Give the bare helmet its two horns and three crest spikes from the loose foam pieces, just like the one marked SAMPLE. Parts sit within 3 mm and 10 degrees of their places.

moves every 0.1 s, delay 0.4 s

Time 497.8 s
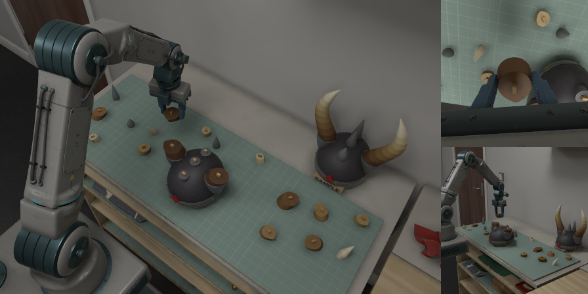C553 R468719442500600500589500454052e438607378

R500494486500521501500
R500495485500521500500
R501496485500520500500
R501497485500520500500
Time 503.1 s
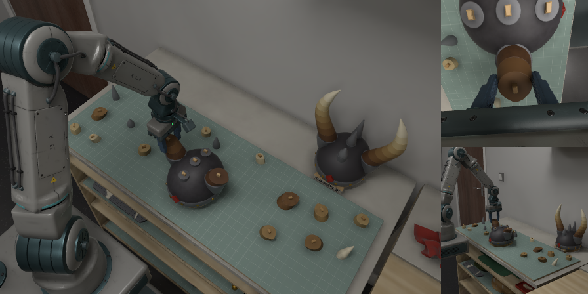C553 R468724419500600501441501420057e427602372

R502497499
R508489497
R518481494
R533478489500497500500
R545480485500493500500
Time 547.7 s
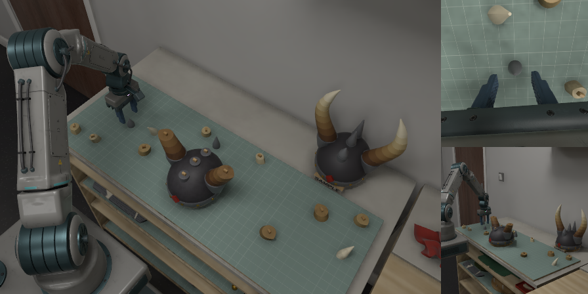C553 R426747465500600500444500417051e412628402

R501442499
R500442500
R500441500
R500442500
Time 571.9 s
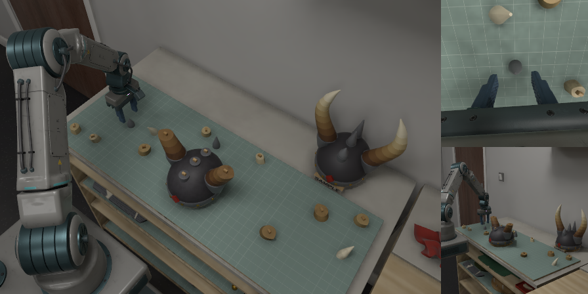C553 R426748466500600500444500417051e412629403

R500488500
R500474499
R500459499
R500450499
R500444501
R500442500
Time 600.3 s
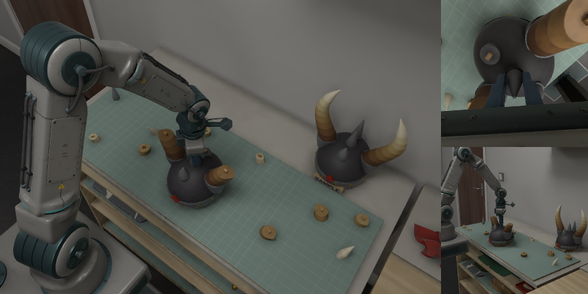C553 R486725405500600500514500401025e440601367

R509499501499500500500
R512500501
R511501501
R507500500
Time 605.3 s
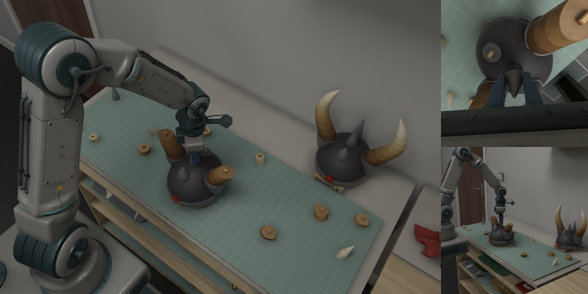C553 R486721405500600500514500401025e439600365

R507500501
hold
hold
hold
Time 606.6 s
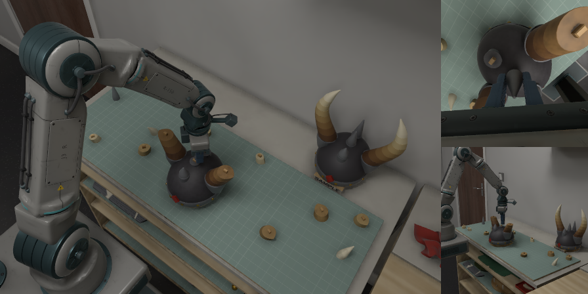C553 R489721405500600500514500401025e440600365

R498502500
R499503500
R500505500
R500506499
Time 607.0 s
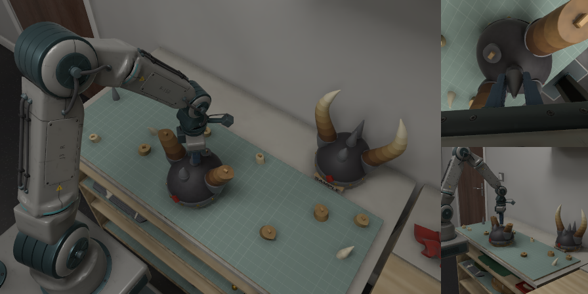C553 R486721405500600500514500401025e439600365

R500506499
R500505500
R500506500
R500506500
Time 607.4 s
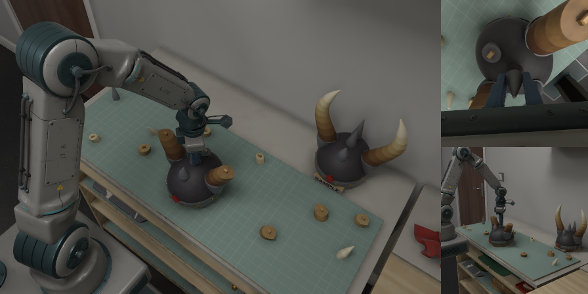C553 R486723405500600500514500401025e440600366

R500506500
hold
R500500500
hold
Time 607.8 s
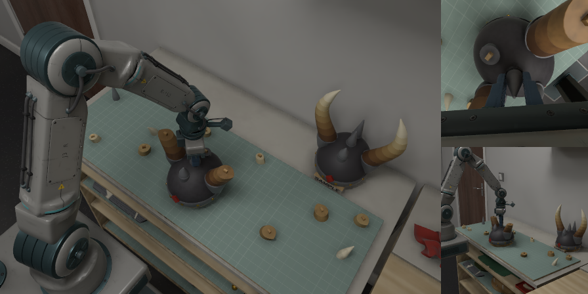C553 R486725405500600500514500401025e440601367

hold
hold
hold
hold
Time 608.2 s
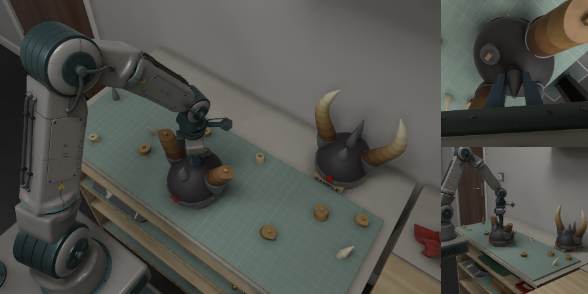C553 R486725405500600500514500401025e440601367

R500500500500500500515
hold
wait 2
R500498500
R500488500
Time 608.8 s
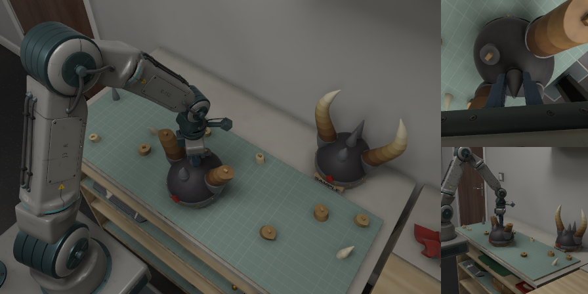C553 R486725405500600500514500401040e440601367

R499476501
R497466504
R493464509
R484471519
R476481528499500501511
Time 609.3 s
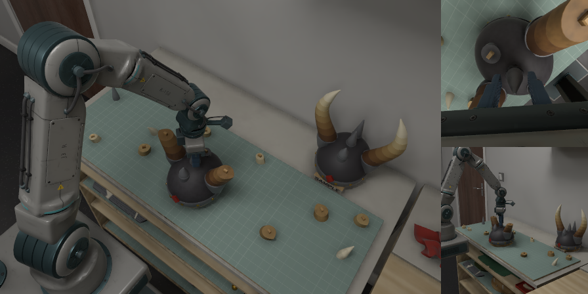C553 R486718405500600500514500401040e438599364

R469491537
R466498541
R464502542500501500500
R464504543
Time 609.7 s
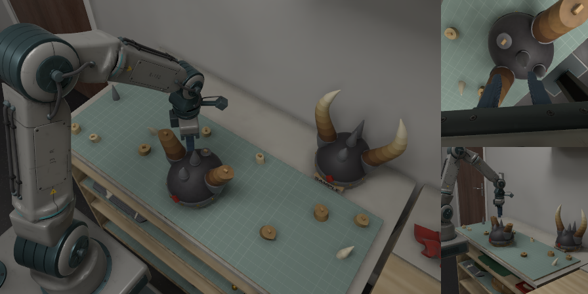C553 R480708412500600500514500401042e433597360

R464506543
R464508543
R464509542
R465510542
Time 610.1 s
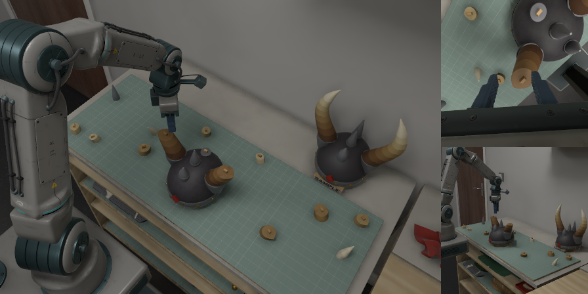C553 R464708432500600499513499401051e429599367

R465511542501501500500
R465512542
R465513541
R465515541
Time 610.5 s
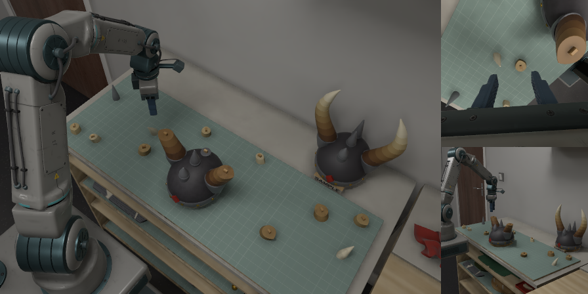C553 R450711447500600499513499401051e424605378

R465516541
R466517541
R467518540
R467520540500501500500
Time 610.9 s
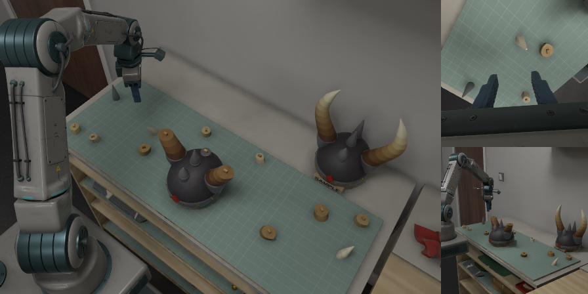C553 R436717465500600500512500401051e418615390

R466522539
R468524537
R472524532501500500500
R478524527
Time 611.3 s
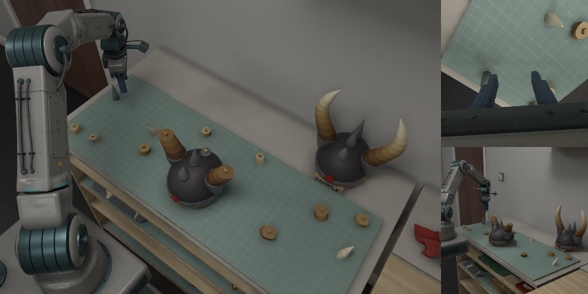C553 R422724481500600499512499401051e413629402

R485521518
R492516510
R497508504
hold
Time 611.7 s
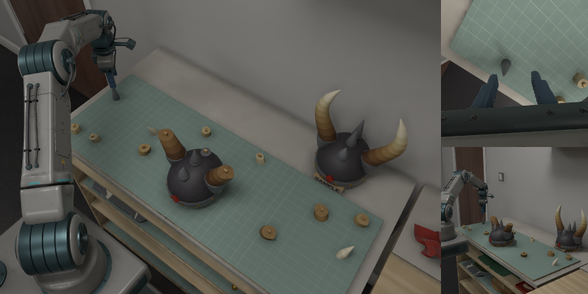C553 R409736496500600499511499401051e408647412

hold
hold
hold
R500502500
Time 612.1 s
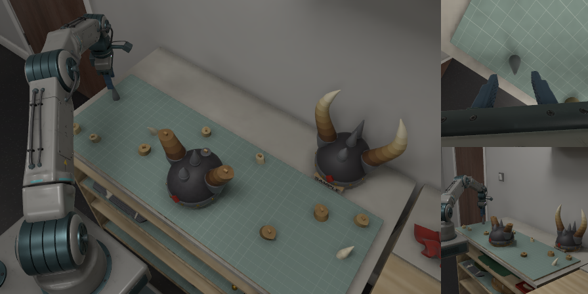C553 R407739498500600499511499401051e408652414

R501511500
R501522500
R501531500
R501533500500501500488
R501529500
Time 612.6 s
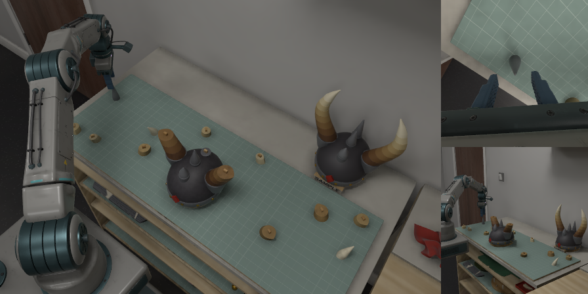C553 R407740498500600500511500401051e408653415

R500523500500500500494
R500514500
R500507500
hold
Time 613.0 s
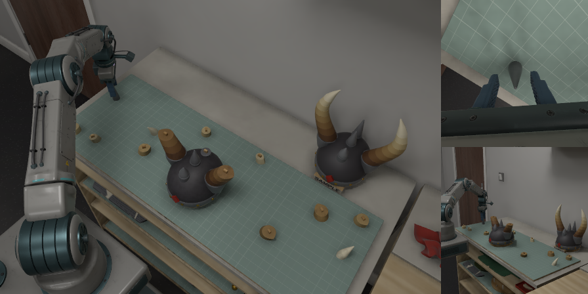C553 R408752498500600499510499401039e408660417

hold
R500500500501500500481
hold
R500500500500500500500
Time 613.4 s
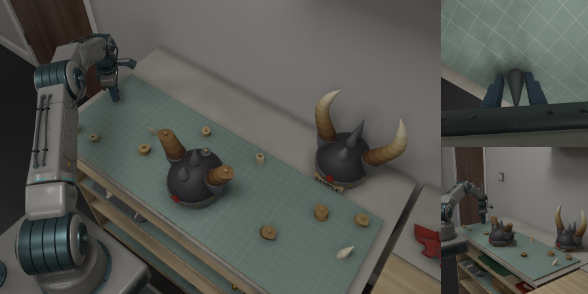C553 R408757498500600499511499401033e408663418

hold
hold
hold
R502491497
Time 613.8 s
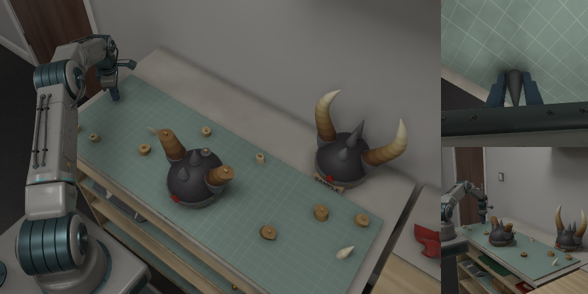C553 R408757498500600500511500401025e408662417

R504481493
R508472485497500499500
R513469477492500498500
R518467470487500496500
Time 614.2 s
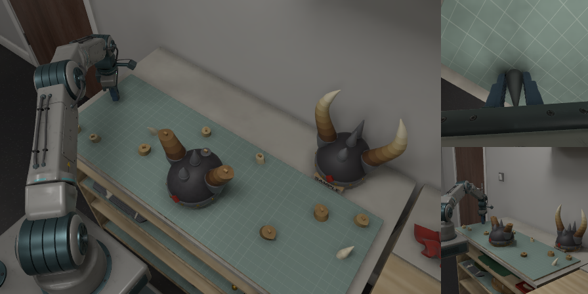C553 R408757497500600500511500401025e408661417

R521467464483500495500
R522468461481500494500
R523470460481500494500
R523471459480500494500
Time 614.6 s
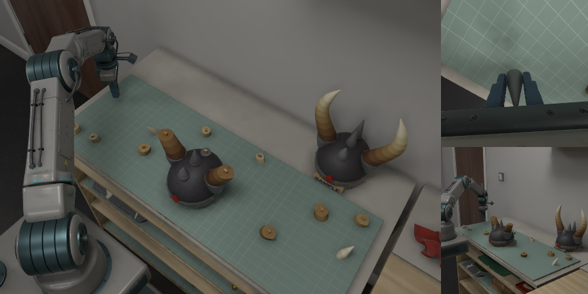C553 R413744489503600491511490401025e408650414

R523471459480500495500
R524473458480501495500e499492496
R525473458481501494500e499491495
R524474457481500494500e500490495
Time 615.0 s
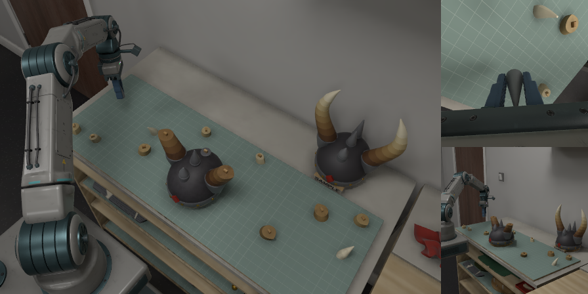C553 R422731473511593466509465407025e409644411

R525474458481500494500
R525474459480500494500
R523474460480500495500
R520476464481500495500
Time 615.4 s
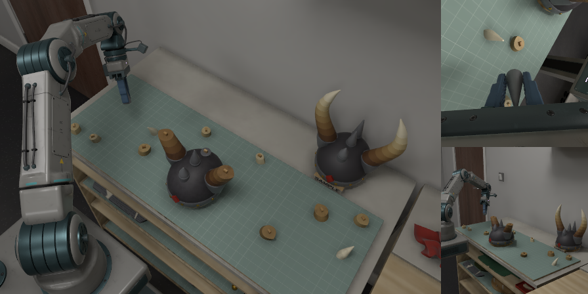C553 R432720456517580442505441419025e410640409

R518478469482500494500
R513483477484500495500
R509489485488500497500
R505494492493500498500
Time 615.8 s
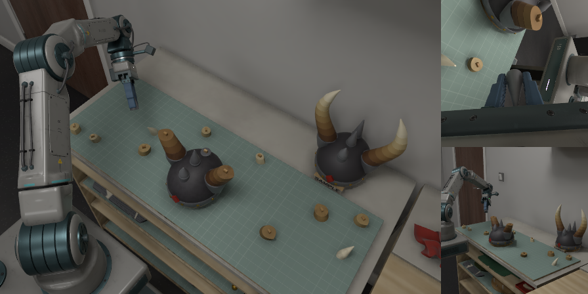C553 R442709438523558422499420440025e410636407

hold
hold
hold
R507500497504499502500
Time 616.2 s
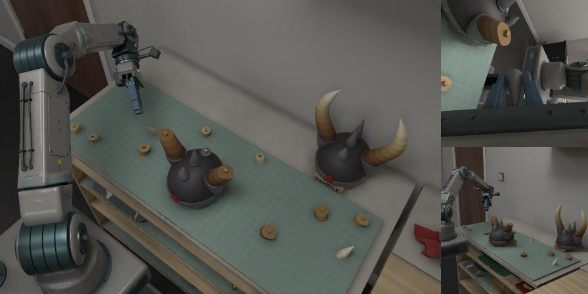C553 R446705433525545414495412452025e410637408

R515500494508499504500
R523500491513499506500
R529500490516498508500
R533499488517497508500
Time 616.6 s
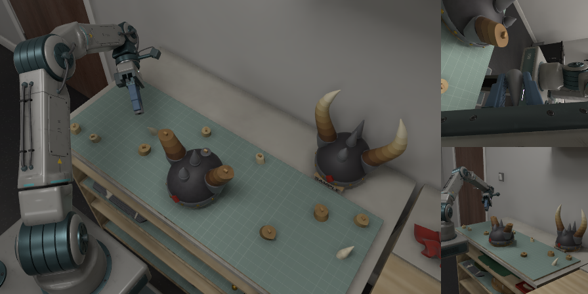C553 R446705432526546415496413451025e410636407

R537499487518497508500
R538500487518497508500
R538502487518497508500
R538505487518497508500
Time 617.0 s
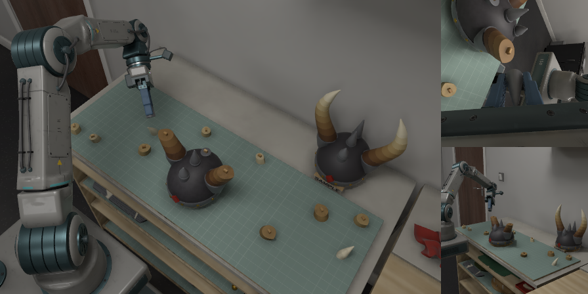C553 R458705428522565427506425435025e417624399

R537508487518497507500
R537512488518496507500
R535515489518496507500
R533518490518496506500
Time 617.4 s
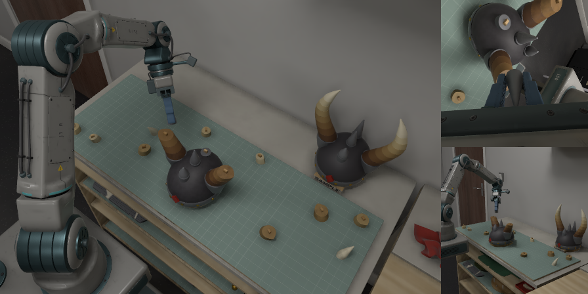C553 R474706423515583447517445418025e426613388

R530520491518496506500
R523520494518496506500
R518518496518497505500
R511516498515497504500
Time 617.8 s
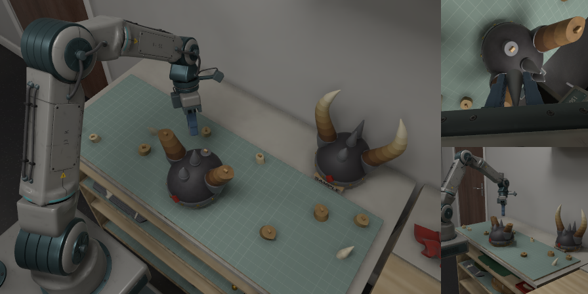C553 R488712418508595471526470408025e436607379

R506512499511498503500
R502507501506499502500
hold
hold
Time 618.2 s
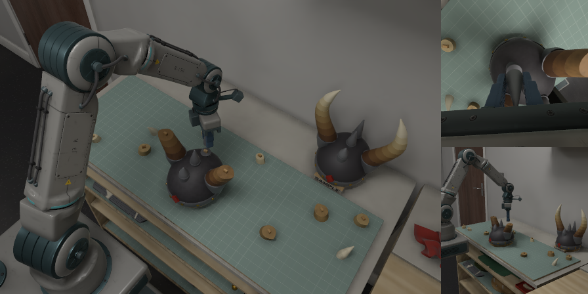C553 R496720416502600495532495405025e445606372

hold
hold
R498500499
R495501498499499500500
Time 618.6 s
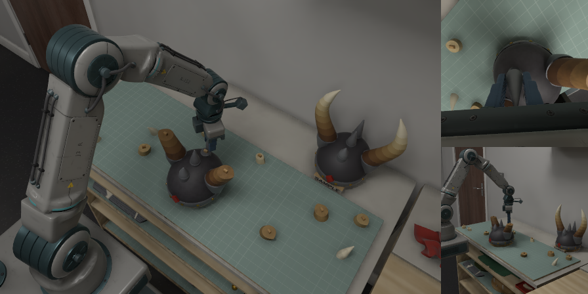C553 R497722417500600500533500406025e447605371

R494501497
R494502498499499500500
R495502498
R496503498499500500500
R497503499
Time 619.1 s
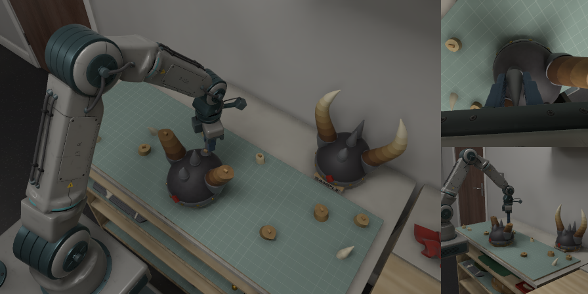C553 R495722416500600499534499406025e447605371

R498504499
R499504500
R500504500
R500505500
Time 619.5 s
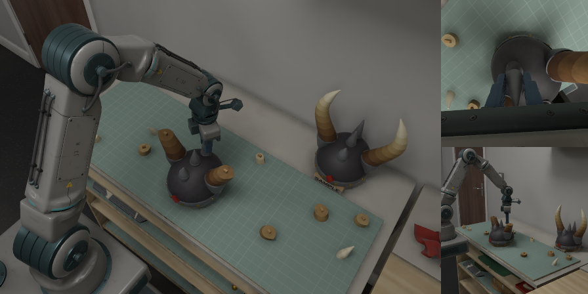C553 R494723415500600498534499406025e446605371

R500506499
R500506499
R500507500
R500509500
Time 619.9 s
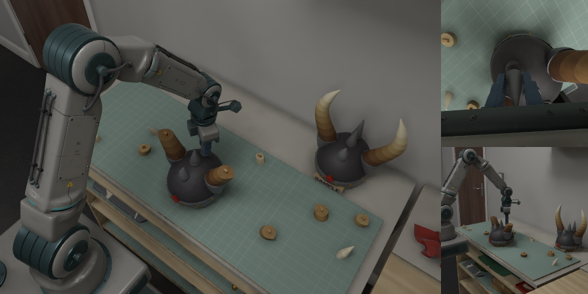C553 R493725415500600498534498406025e446606372

R499508500
hold
R500500500
hold
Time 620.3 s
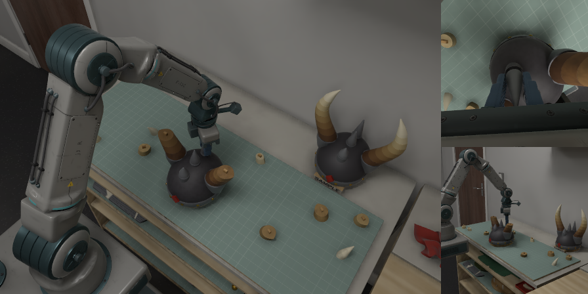C553 R494727415500600498534499406025e447607373

hold
hold
hold
hold
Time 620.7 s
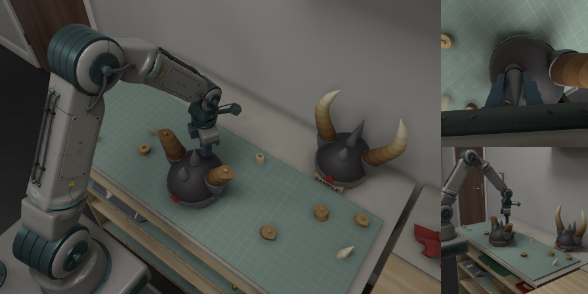C553 R494727415500600498534498406025e447607373

R500500500500500500515
R499500500
hold
hold
hold
